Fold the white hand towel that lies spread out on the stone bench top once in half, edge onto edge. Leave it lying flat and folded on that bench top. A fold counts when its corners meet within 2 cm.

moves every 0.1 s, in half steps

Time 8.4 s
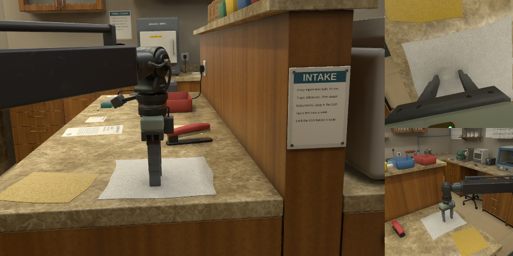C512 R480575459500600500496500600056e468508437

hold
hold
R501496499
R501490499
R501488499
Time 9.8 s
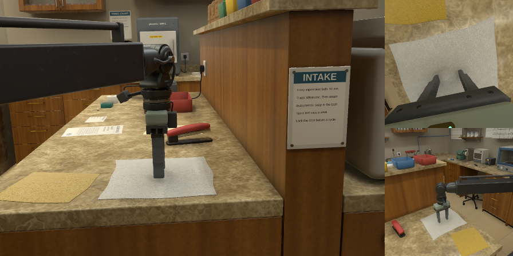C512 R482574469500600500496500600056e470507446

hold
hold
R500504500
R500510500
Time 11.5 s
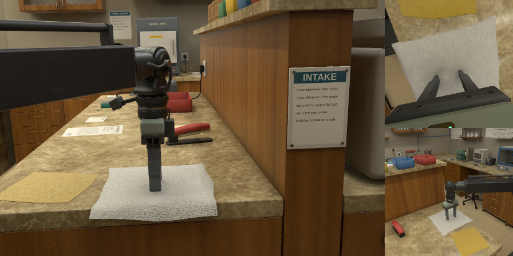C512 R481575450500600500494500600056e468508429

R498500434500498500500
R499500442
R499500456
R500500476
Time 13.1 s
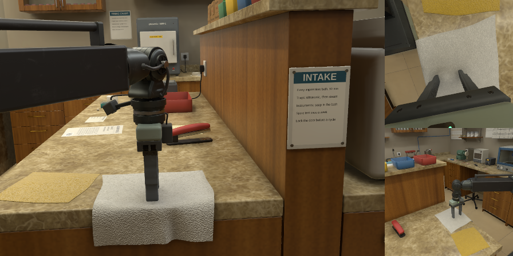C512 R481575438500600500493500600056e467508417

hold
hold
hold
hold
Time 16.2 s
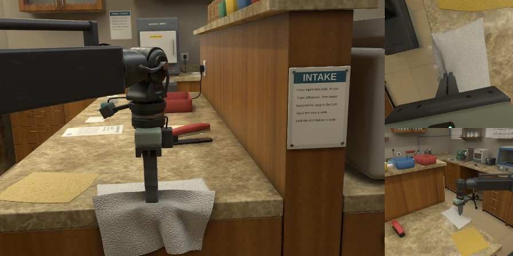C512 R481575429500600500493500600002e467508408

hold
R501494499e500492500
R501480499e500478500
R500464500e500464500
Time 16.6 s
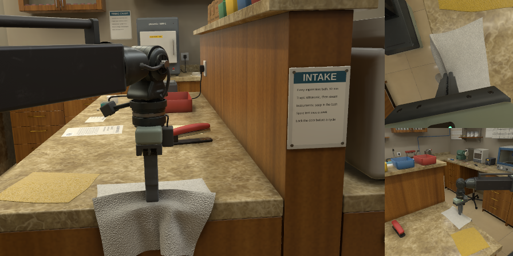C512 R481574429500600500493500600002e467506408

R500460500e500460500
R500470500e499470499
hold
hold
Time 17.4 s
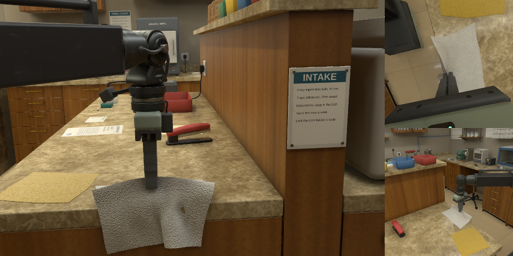C512 R481568429500600500493500600002e467500408

R501496499473498497500
R501492499466500496500
R500484497463500496500
R500480497464500497500
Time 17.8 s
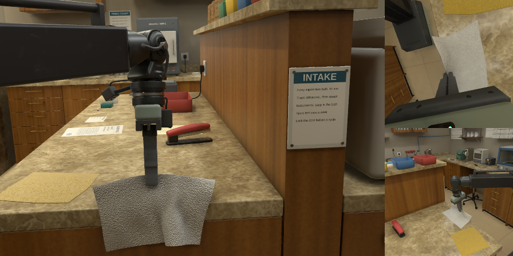C512 R481566429502597477493523597002e467500422

R500478500467500497500
R500480503474500498500
R499484507482500499500
R498492514
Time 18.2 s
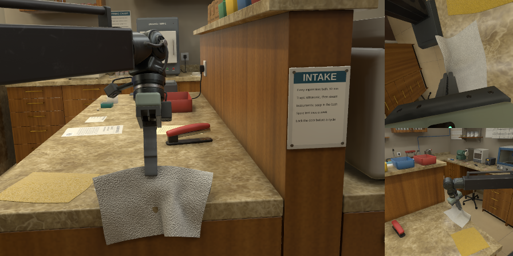C512 R481562429503591459493541591002e467500435

R500498521
R499500528
R497500533
R497500536
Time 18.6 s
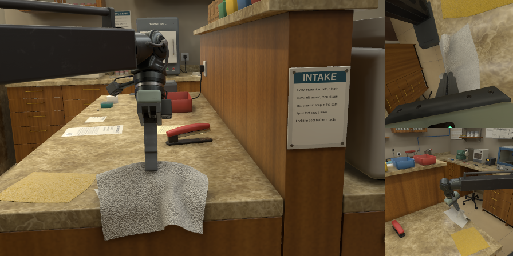C512 R481561435503591458493542590002e467500441

R497500536
R496504534503500500500
R496508531508500500500
R499512528516500501500
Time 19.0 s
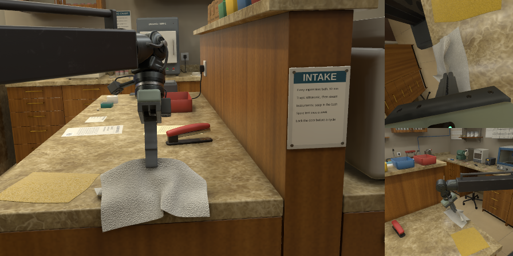C512 R480562443503592460493540591002e466501447

R500512524517500502500
R499508513
R499504504503500500500
hold
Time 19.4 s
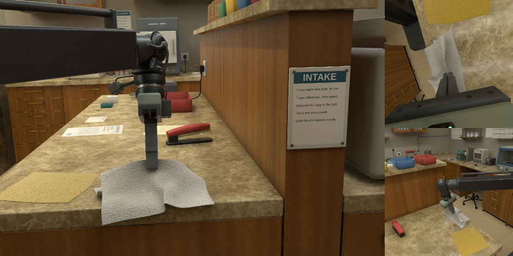C512 R480564446502594467493533594002e467501446

hold
hold
hold
R500504500
R500516500e501516499
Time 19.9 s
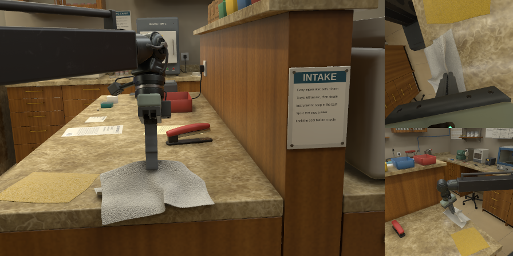C512 R480565446502594467493533594002e467501446

R500532500e501532499
R500538500e501538499
R500532500e501532499
R500516500
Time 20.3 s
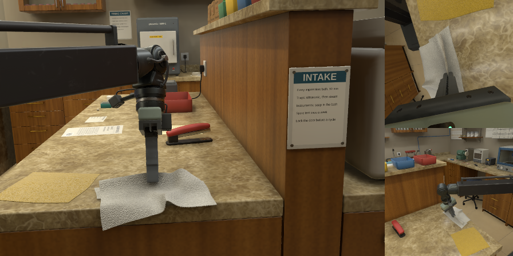C512 R480572446502594467493533594002e467508446

hold
hold
R500506506513500501500
R501514511523500502500
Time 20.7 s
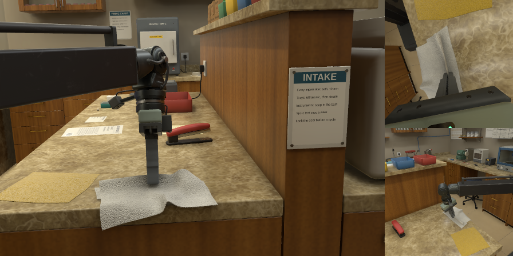C512 R480573447502596473493527596002e467508444

R498512509521502503500
R497508506516500501500
R500504494508500500500
R502502480
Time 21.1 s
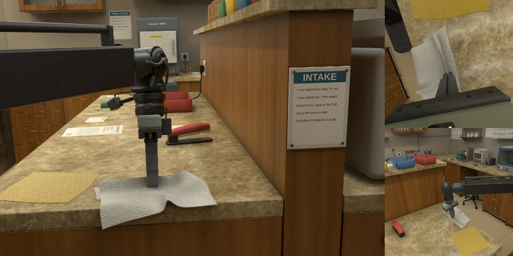C512 R480574447501598482493518598002e467508437

R503500470
R502500462
R504500457
R503500455
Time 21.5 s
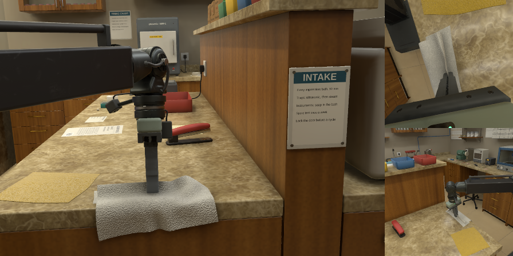C512 R481574438501598483493518598002e467508429

R503500455
R503498455
R504498457
R502500462
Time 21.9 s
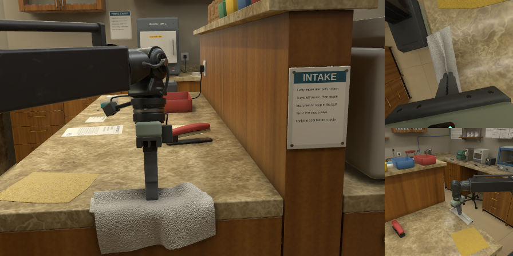C512 R481574429501598482493518598002e467508420

R503498467497500500500
R503496473492500500500
R502492474487500499500
R503492473483500498500
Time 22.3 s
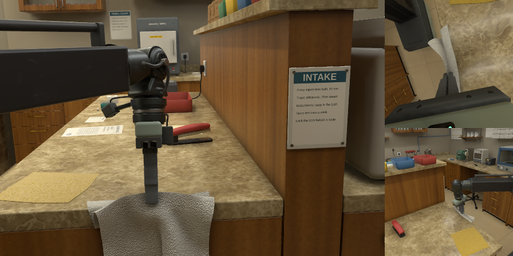C512 R482573422502597476493524597002e467508417

R501490472484500499500
R503492470490500499500
R503494467494500500500
R501498469
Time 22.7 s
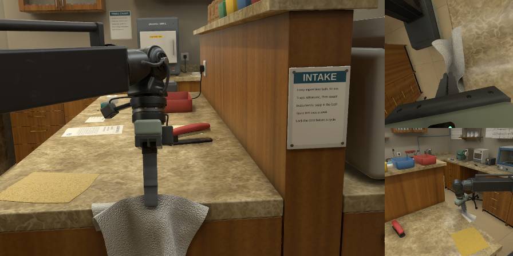C512 R482572416502595469493531595002e467508416

R501500482
hold
hold
hold
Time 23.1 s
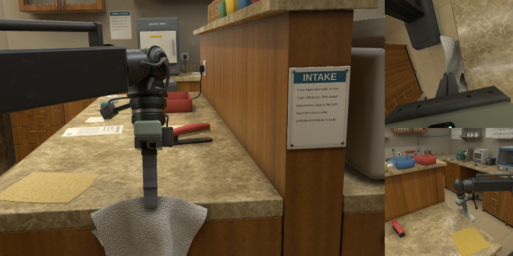C512 R482572414502595469493531595002e467508414

hold
hold
hold
hold
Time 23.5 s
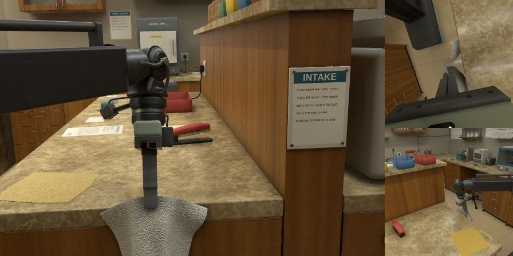C512 R482572414502595469493531595002e467508414

hold
hold
hold
hold
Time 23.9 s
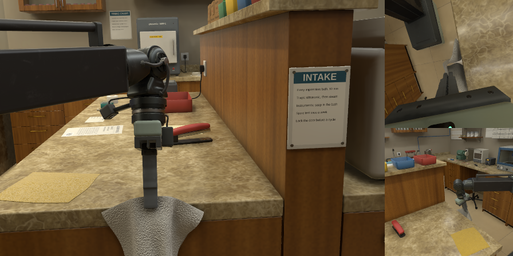C512 R482572414502595469493531595002e467508414

hold
hold
hold
hold
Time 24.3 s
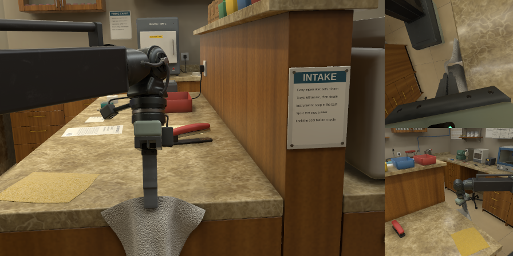C512 R482572414502595469493531595002e467508414

hold
hold
hold
hold
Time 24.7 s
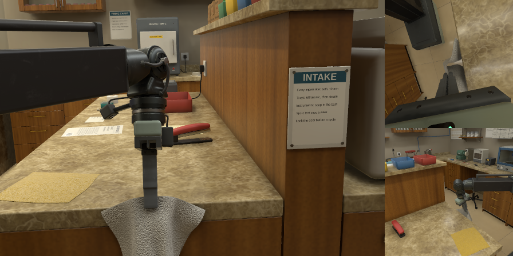C512 R482572414502595469493531595002e467508414

hold
hold
hold
hold
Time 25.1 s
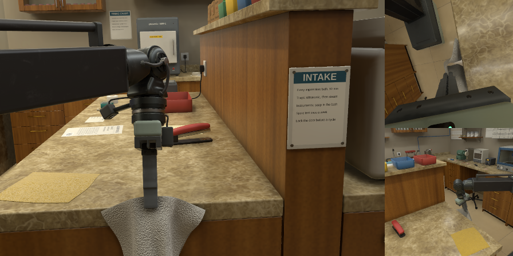C512 R482572414502595469493531595002e467508414

hold
hold
R501498511499500499500
R500496524496500499500
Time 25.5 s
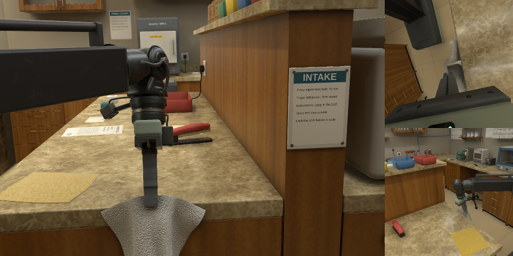C512 R482572416502595468494532595002e467508415

R497494533493500499500
R496492534492500500500
R496492534492500500500
R497492533492500500500
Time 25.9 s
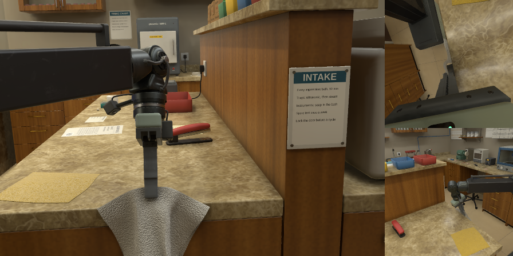C512 R482570423502593462494538592002e467508425

R499494534493500499500
R497496536496500499500
R496498534
R497502536503498500500
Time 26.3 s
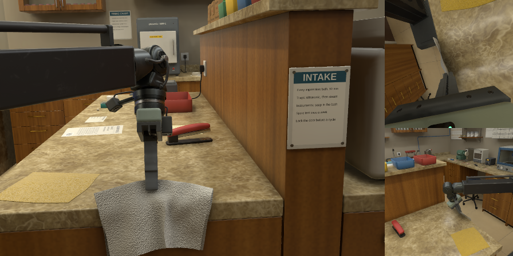C512 R481570431503592460494540591002e467508435

R498508538510500501500
R496510540513500501500
R498510541513500501500
R497510545514500502500
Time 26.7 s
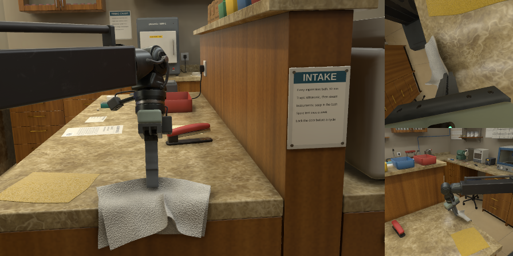C512 R481572440502595468493532594002e467508439

R497508548513500501500
R495506550510500501500
R495504550506500500500
R497500548
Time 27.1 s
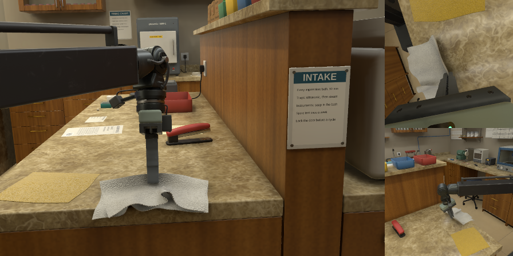C512 R480573451502596473493527596002e467508445

R497500545
R496500537
R497500519
hold
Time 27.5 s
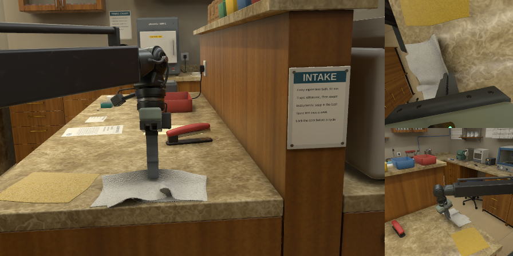C512 R479573457502596473493527596002e466508452

R500500500
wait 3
R500498500
R500492500e499492499
R500486500e499486499
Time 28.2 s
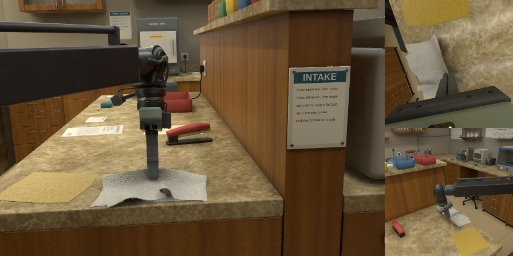C512 R479572457502596473493527596002e466508452

hold
hold
hold
R498504517508500500500
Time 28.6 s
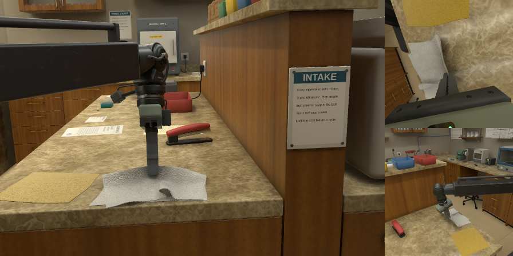C512 R479571457502596474493527596002e466506452

R496508534516500501500
R496508540517500502500
R499506537517500502500
R499504528516500501500
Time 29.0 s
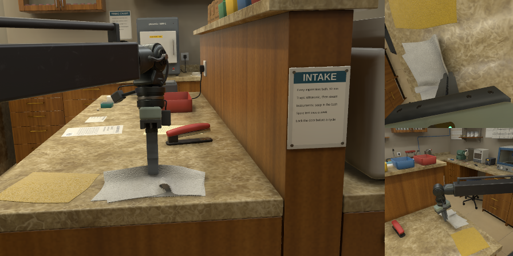C512 R479573465501599485493515599002e466507453

R498502517510500501500
R499500504503500500500
R501498493499500499500
R502498480496500499500
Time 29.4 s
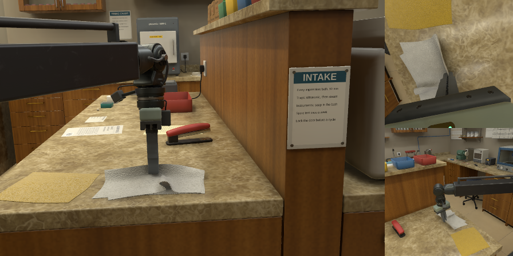C512 R478573466501599488493512599002e466506452

R501498472494500500500
R503498470
R503498473497500500500
R502498477
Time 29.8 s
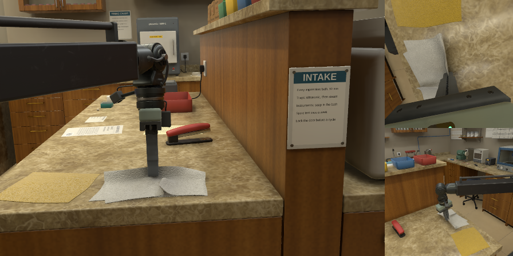C512 R479573460501599485493515599002e466506448

R502500486499500499512
R500500497500500500500
R500500508500500500526
R501500517
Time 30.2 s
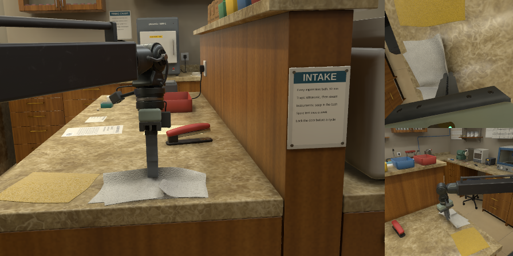C512 R479573459501599485493515599007e466506447

R498500523500500500535
R497502530503500500500
R496502534507500501514
R496502537511500502500
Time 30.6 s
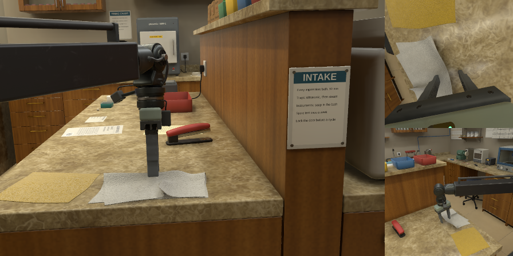C512 R479573466501599487493513599056e466506452

R496502537514500502500
R498502526511500499500
hold
hold
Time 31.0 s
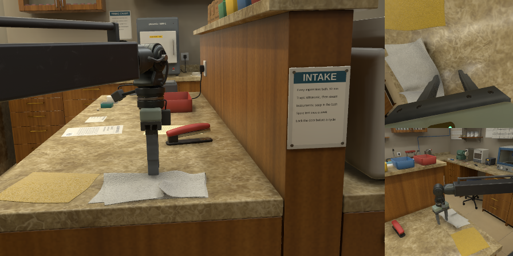C512 R478573471501600494493506600056e466506452

hold
R500496500
R500482500e500484500
R499470499e500470500
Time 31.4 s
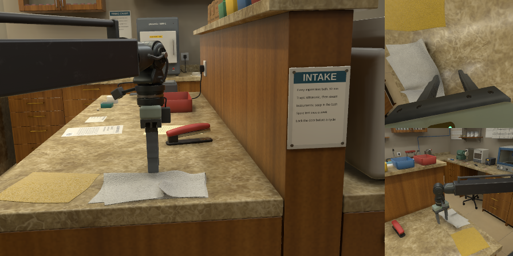C512 R478571471501600494493506600056e466505452

R500464497e500466500
R500472500e501474501
hold
hold
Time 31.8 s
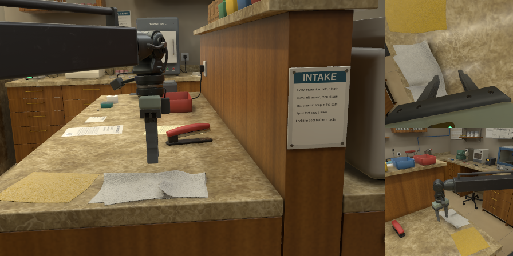C512 R478566471501600494493506600056e466499452

hold
hold
R502500477503500500500
R503500455507500501500
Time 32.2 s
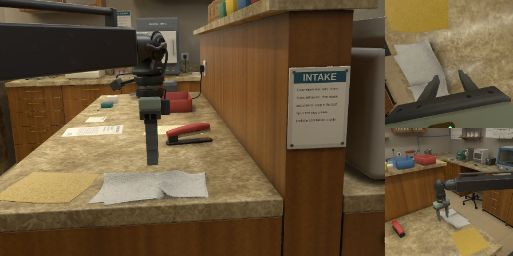C512 R478567468501600496493504600056e466500450

R504500436509500502500
R507500430507500501500
R507500433
R504500445501492499500
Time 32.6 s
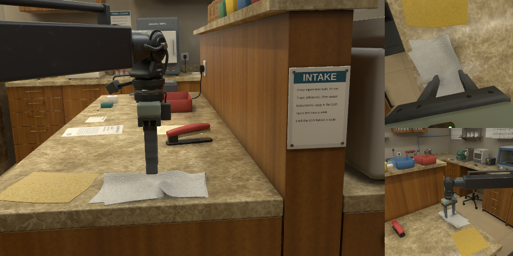C512 R479567453500600500492500600056e467500433

R503500467500456500500
R501500490500418500500
R500500500500400500500
R499500501500398500500
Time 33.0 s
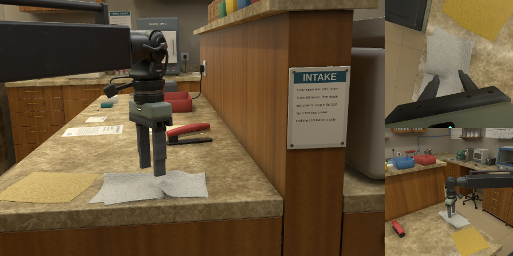C512 R480567451500600501437500577056e467500428

R500500500500396500500
R500500500500396500500
R500500500500396500500
R500500500500404500500
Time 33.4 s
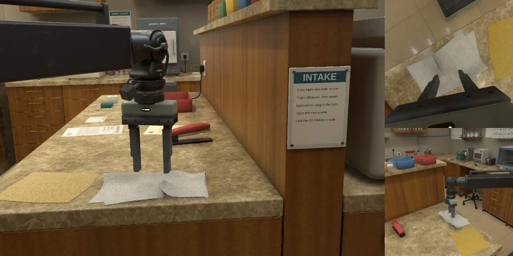C512 R480567451500600500401500511056e467500429

R500500500501440499500
hold
hold
hold
R483500498
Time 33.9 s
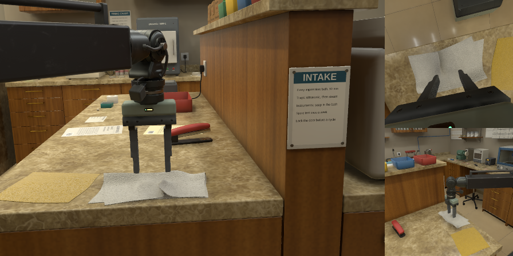C512 R480567451500600501400500493056e467500428

R464500497
R447500495
R440500494
R444500493
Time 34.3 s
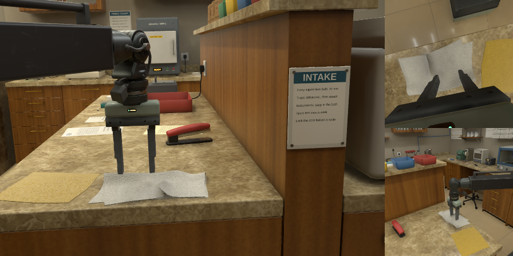C512 R469567450501600501400501493056e457500427

R457500496
R477500498499500501500
hold
hold
